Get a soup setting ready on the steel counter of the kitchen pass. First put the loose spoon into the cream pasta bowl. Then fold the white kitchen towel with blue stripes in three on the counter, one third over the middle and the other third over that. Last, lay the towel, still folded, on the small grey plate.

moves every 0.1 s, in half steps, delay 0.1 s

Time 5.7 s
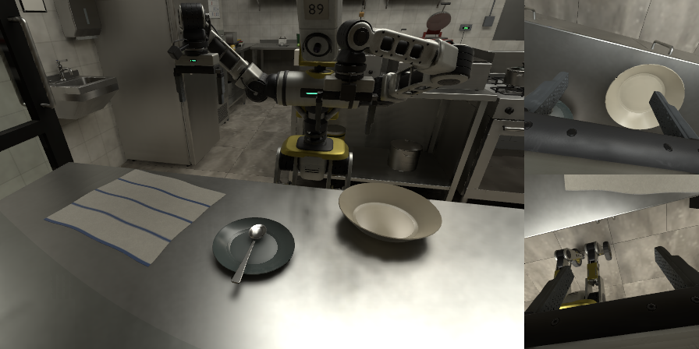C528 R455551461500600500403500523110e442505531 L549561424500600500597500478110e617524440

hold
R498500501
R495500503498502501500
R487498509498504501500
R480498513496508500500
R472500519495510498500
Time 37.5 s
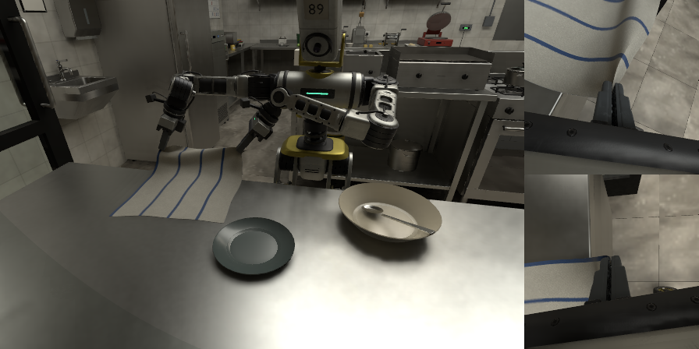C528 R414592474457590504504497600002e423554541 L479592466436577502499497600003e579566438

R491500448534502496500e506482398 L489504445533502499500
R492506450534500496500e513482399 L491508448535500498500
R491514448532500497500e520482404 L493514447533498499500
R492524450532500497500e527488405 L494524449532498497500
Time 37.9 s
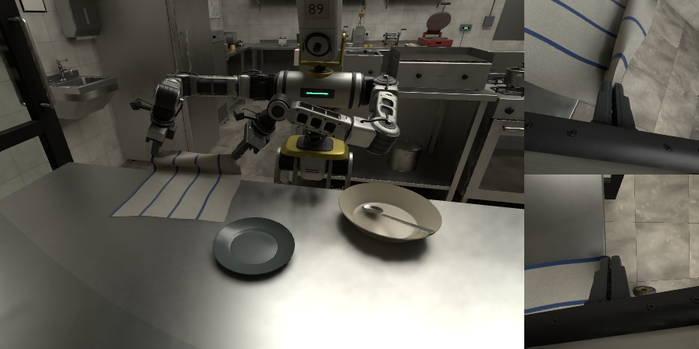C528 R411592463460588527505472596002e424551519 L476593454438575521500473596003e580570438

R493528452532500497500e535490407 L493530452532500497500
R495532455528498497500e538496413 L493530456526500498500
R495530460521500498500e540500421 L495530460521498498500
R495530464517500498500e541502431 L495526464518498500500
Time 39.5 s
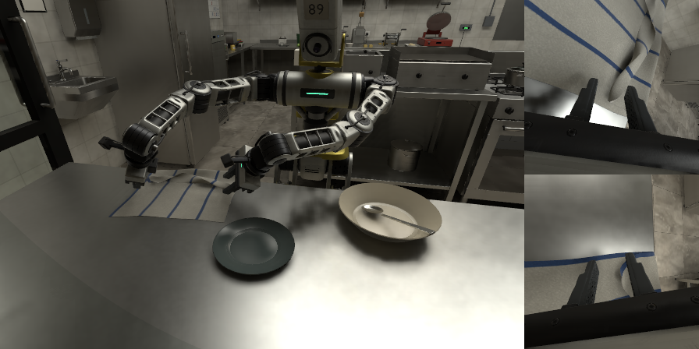C528 R408599434463579549503448585037e448550476 L472599425439569540498448585037e564566446

R507484440467490510504 L510488445464486505506
R509494439467490510500 L512498444465484507500
R509496439466490513505 L513502446468484508505
R511496438466488513500 L513502446467484506500
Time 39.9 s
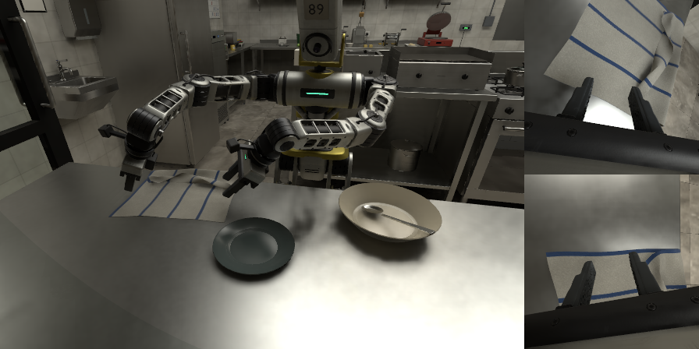C528 R408595421454585527501470595046e447546477 L474595413434573516491471595048e572566441

R510496441467488510503 L513500448467484506503
R507498449473490509500 L511498456471488506500
R507498461480492508500 L509500466479490504500
R504500478488496504500 L503500480490494503500
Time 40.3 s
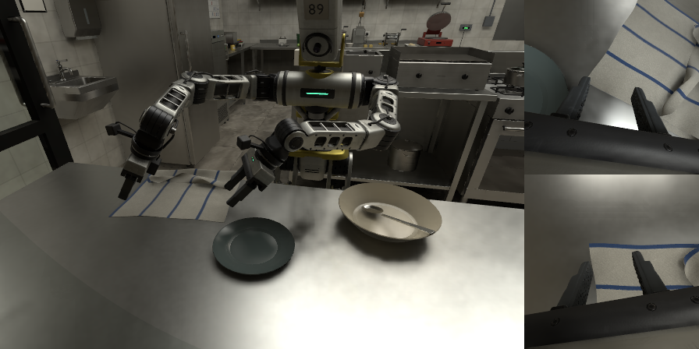C528 R410594409446584504495492600054e446545479 L477595403430571492481493598056e580567437

L501500493496498502500
hold
hold
R516496526499502494494 L501494524499504498494
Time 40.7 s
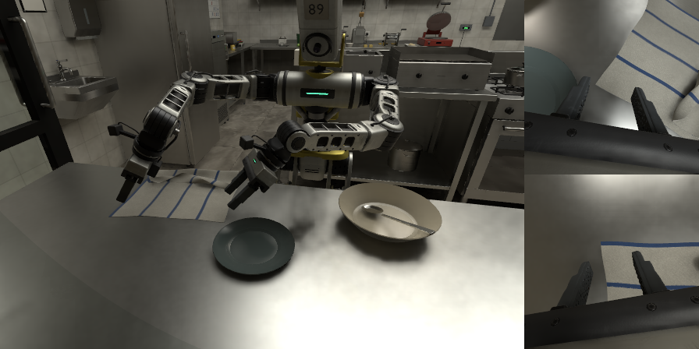C528 R411594406444583498493497600054e446545479 L477595400429569486479498598056e581567437

R529490552499506485486 L501486549500508496485
R537484571498508479500 L502480569500510496500
R542486580499510476493 L503482575500512496492
R546490584499510476500 L503486580499512494500
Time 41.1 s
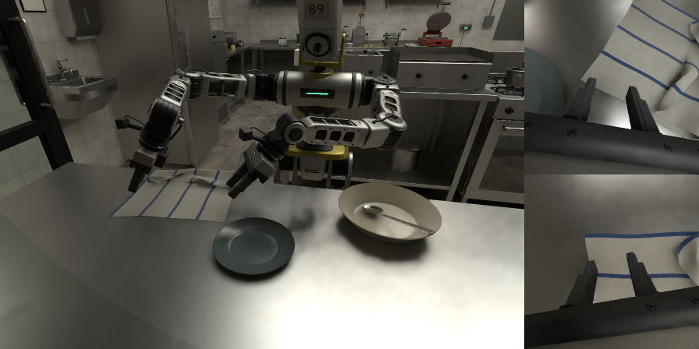C528 R416592415452588499496499600040e438542488 L477593409430571489483499599041e584566436

R546492584499510476497 L501488580499512494497
R546496584500512473500 L501496580499512494500
R546498584500512473496 L501502580500514496496
R547500586500510473500e473508573 L501504580502514495500
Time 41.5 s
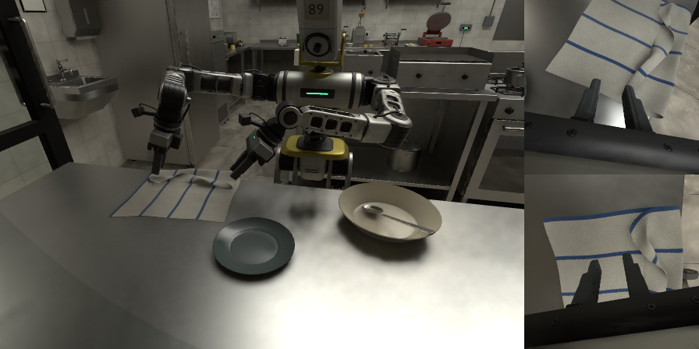C528 R426590433468595500503501600030e429542503 L478591426433574494492500600030e586564435

R545502582500510473500e477510573 L502506578501512493500
R539504570500510478500 L501506567500510496500
R529502555501508484500 L502506551498508496500
R517500532502504490500 L500504527499506498500
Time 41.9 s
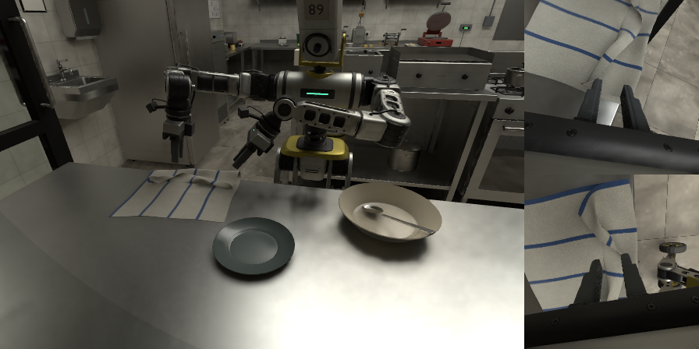C528 R435591450485599501511501599026e424545518 L479592442435576500501500600026e585564436

R506500511502500495497 L500500509502502499497
hold
R502500499500500500500
R500500500
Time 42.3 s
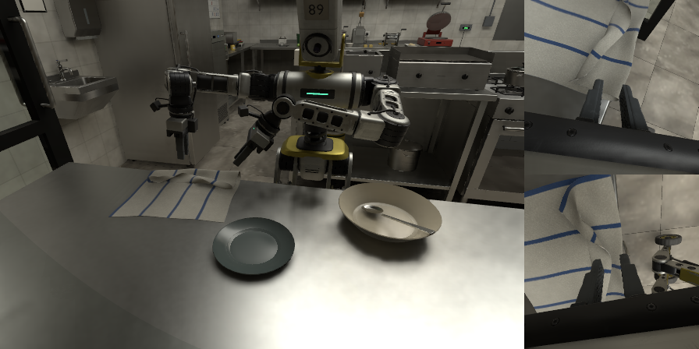C528 R437591454490599501512500599023e424546522 L479592446436577502503500600023e584564436

L500500500
hold
hold
R492506502496500488495 L471502506497498504495
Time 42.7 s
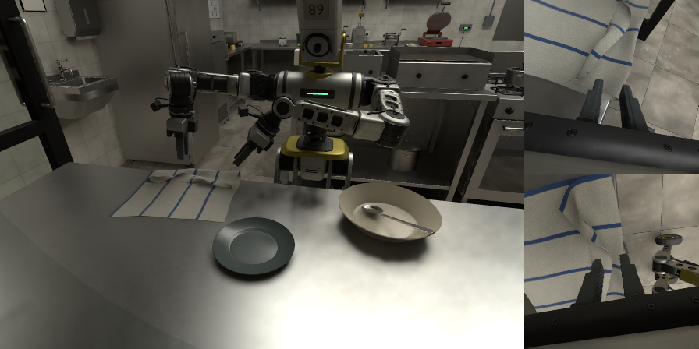C528 R437591454489599501512500599023e424546522 L479592446436577502503500600023e584564436

R483514502492500477487 L443506512496496505487
R477520503491500471500 L423508517494496505500
R477522503492498468500 L421510516495496507500
R479526502491500471500 L430518514495496507500
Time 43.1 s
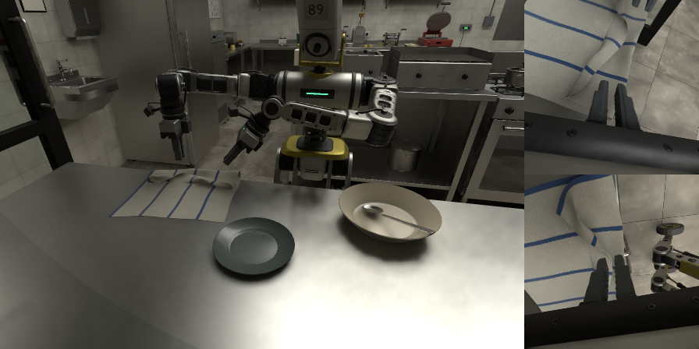C528 R434593454503600497512503599010e423549526 L469593448434575499501503600010e576564439

R481536503492500477500 L445530511497496506500
R489542501 L469538505497496504500
R497544499498500496503 L491542500499498503503
R502544499500500500500 L500544500
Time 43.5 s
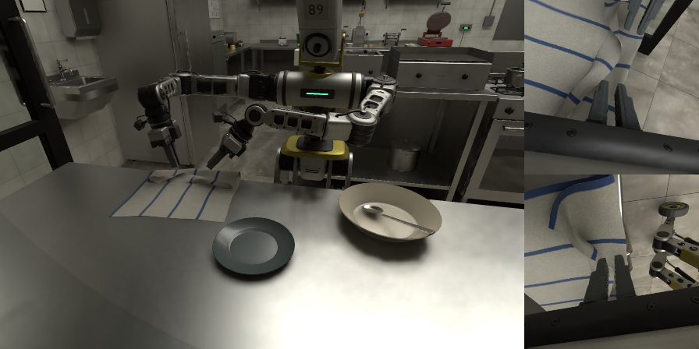C528 R431600454520598492512505599010e422552531 L457599450431572495498505600010e566566444

R501540502500500500495 L502540499498500501495
R500524500 L500526500
R500508500500500500497 L500508500500500500500
L500504500502500499497
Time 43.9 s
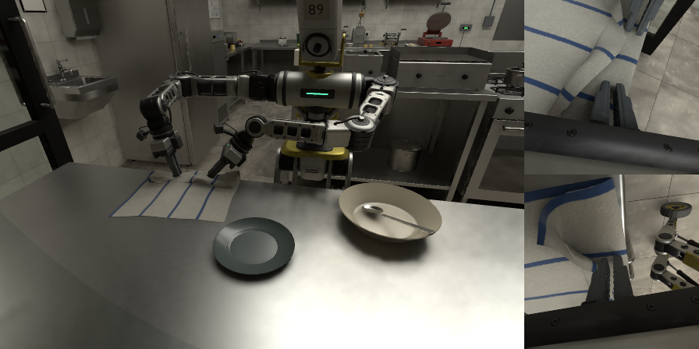C528 R431607454520598492512506599007e422553531 L457606450430572494498506600007e567570445

R498506501500500500507
L500504500499500498508
hold
R498506501503500501497
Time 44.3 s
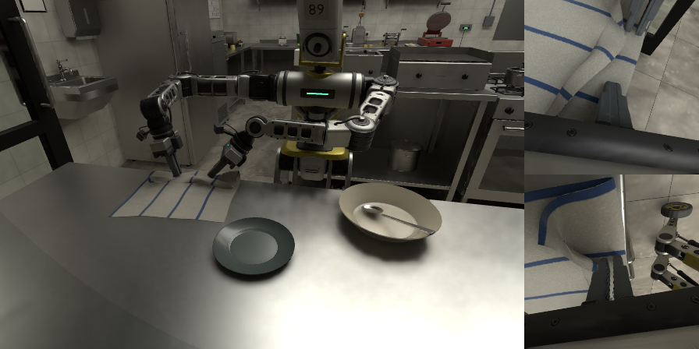C528 R431607454520598491512506599007e422553531 L457606450430572494498506600000e567570445

L500504500502500499500
R500506500500500500508
hold
hold
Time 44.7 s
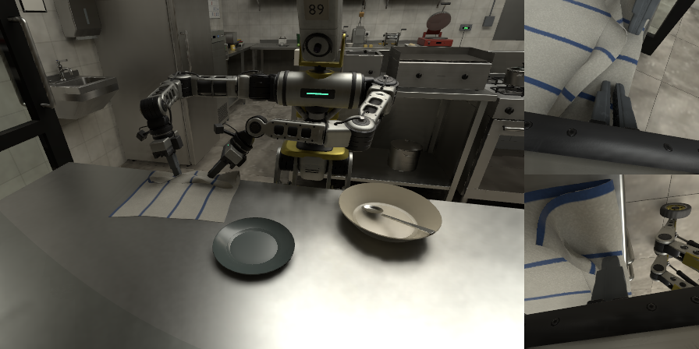C528 R431607454520598492512506599006e422553531 L457606450430572494498506600006e567570445

hold
hold
hold
R499506494502500499514 L499504494501500497514
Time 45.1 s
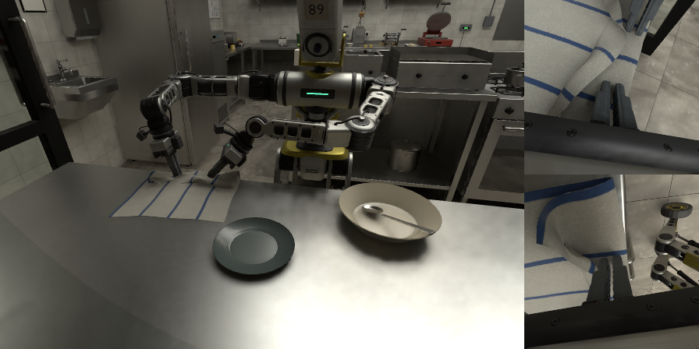C528 R431607454520598492512506599006e422553531 L457606450430572494498506600006e567570445

R498504488502500499537 L500504487501500497537
R496504479 L501504479500500500500
R497506477500500500534 L500504475500500500528
R496504471 L501502463
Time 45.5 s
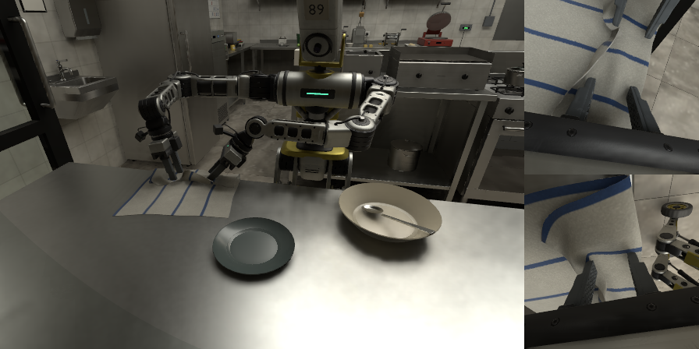C528 R430607452520598492512505599043e422553528 L457606449430572495498505600043e567570444

R496506471501500502528e504490469 L500498466500500500527
R496504466 L501500463
R496504471500500500500 L500500469
R497504481 L500500475
